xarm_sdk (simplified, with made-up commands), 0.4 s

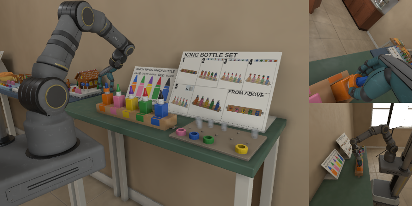R 395 269 112, 1 0 -100, -57 82 -1, 26, tips 13 20 104, 20 58 105, 5 59 105. Base. Camera -98 -661 329, 62 74 -28, 76 -65 -4
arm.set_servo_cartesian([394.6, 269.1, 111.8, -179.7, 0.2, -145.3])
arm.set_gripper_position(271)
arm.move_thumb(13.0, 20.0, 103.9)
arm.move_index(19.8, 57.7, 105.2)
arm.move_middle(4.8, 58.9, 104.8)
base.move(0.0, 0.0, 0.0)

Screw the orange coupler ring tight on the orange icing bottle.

arm.set_servo_cartesian([395.0, 268.8, 111.4, -179.9, 0.3, -199.4])
arm.set_gripper_position(117)
arm.move_thumb(14.3, 35.0, 100.2)
arm.move_index(18.9, 51.3, 103.8)
arm.move_middle(4.6, 52.0, 102.9)
base.move(0.0, -0.3, 0.0)
